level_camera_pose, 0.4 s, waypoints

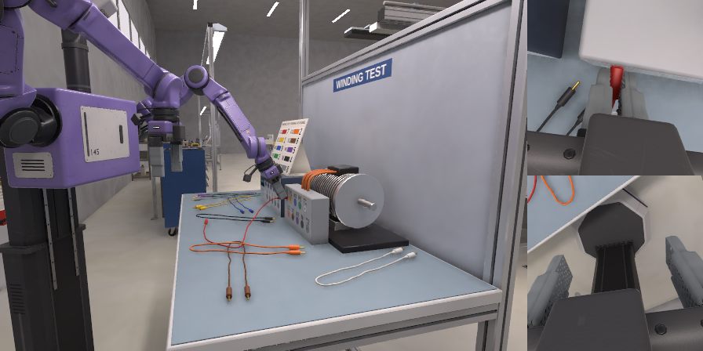R -249 93 763, 0 100 0, -14 0 -99, 94. L 68 236 1109, 47 88 12, 25 0 -97, 11. Base. Camera 351, 0 14 99, 100 1 0
R438523441500600500486500401094 L517559527547588512525500403011 B500500500

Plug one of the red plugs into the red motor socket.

R437523441500600500486500401094 L517558527547588512525500403026
